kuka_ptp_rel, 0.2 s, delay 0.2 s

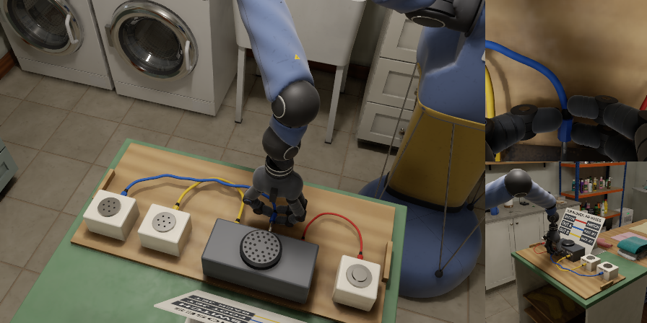R joints -44 125 32 115 -64 15 46, 659 -457 902, 1 1 -100, -9 100 1, 6, tips 0 -15 158, 15 10 160, -15 15 160. Torso joints 601. Base. Camera 1268 -310 1858, -60 -23 -77, -36 93 1

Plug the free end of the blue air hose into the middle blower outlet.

PTP_REL {A1 -0.36, A2 0.21, A3 0.12, A4 -0.61, A5 0.25, A6 0.24, A7 0.41}
GRIP(0.0)
